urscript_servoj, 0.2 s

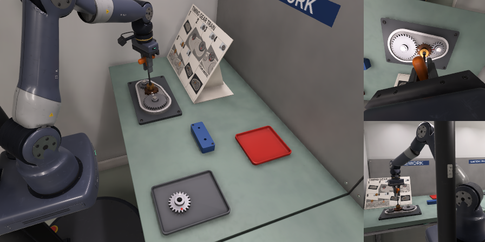R joints -40 37 72 0 71 -165, 447 323 143, 0 0 -100, -43 91 0, 17. Torso joints 491. Base. Camera 309 -533 664, 22 68 -69, 95 -33 -2
servoj([-0.6941, 0.6470, 1.2575, 0.0005, 1.2388, -2.8868])
rq_move(215)
set_torso([0.491])
set_base([0.000, 0.000, 0.0000])

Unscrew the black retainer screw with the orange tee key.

servoj([-0.6956, 0.6464, 1.2542, 0.0004, 1.2437, -2.8066])
rq_move(255)
set_base([0.000, 0.000, 0.0004])
